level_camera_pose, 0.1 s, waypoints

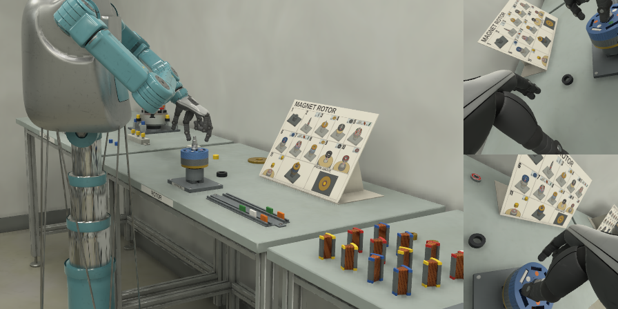R -110 393 2211, -1 100 -2, 97 0 -24, 29, tips 15 17 125, 15 78 125, 7 44 68. L -153 398 2430, 0 100 0, -95 0 32, 96, tips 15 13 123, 22 -106 124, 4 -106 125. Base. Camera 551, 0 20 98, 100 -1 0
R473598803499600498597500476029t500500500i500500500m500500500 L462599858500600500405500532096t500500500i500500500m500500500 B500500500

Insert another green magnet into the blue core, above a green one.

R481589785499600499591500459030t500499500m500500506 L462599858500600500405500531096
